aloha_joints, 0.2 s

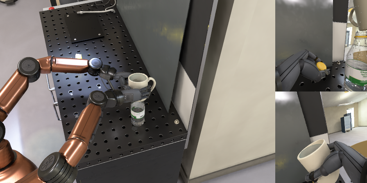R joints -2 53 51 78 53 -47 -30, 678 114 274, 58 70 -43, 80 -58 13, 74, tips 12 -11 102, 16 77 107, 3 73 106, -11 75 103. L joints 49 60 57 69 10 23 -31, 690 247 111, 28 -78 -55, -95 -14 -29, 8, tips 14 -22 103, 14 -46 104, 5 -39 51, -8 -37 46. Torso joints 19. Camera 398 -735 1260, 20 63 -75, 95 -31 0
[0.849, 1.047, 0.998, 1.205, 0.174, 0.407, -0.542, 0.10, 0.014, -0.022, 0.103, 0.014, -0.046, 0.104, 0.005, -0.039, 0.051, -0.008, -0.037, 0.046, -0.027, 0.932, 0.884, 1.355, 0.930, -0.813, -0.519, 0.91, 0.012, -0.011, 0.102, 0.016, 0.077, 0.107, 0.003, 0.073, 0.106, -0.011, 0.075, 0.103, 0.019]

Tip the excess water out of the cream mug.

[0.850, 1.046, 0.999, 1.208, 0.174, 0.406, -0.543, 0.00, 0.015, -0.050, 0.092, 0.017, -0.027, 0.095, 0.005, -0.038, 0.052, -0.008, -0.037, 0.046, -0.027, 0.929, 0.886, 1.356, 0.934, -0.814, -0.523, 0.73, 0.012, 0.006, 0.105, 0.016, 0.066, 0.108, 0.004, 0.057, 0.103, -0.010, 0.070, 0.103, 0.019]
